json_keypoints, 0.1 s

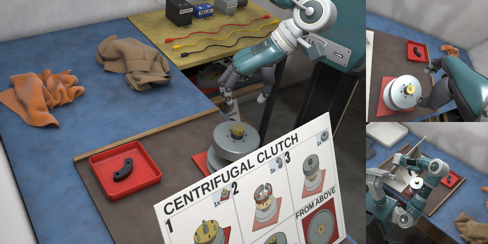R 446 15 248, 0 0 -100, 74 -67 0, 56, tips 14 11 124, 24 82 125, 6 82 126, -10 40 66, -22 39 60. Base. Camera 1017 378 743, -54 -52 -66, -73 68 6
{"arm": {"points": [445.7, 15.2, 368.4, 417.9, 40.5, 248.3, 473.9, -10.2, 248.4], "thumb": [14.4, 11.4, 123.9], "index": [23.8, 81.8, 125.4], "middle": [6.1, 82.0, 125.7], "ring": [-10.3, 40.4, 65.7], "little": [-21.6, 38.9, 59.9]}, "base": [0.0, 0.0, 0.000]}

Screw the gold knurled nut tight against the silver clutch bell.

{"done": true}
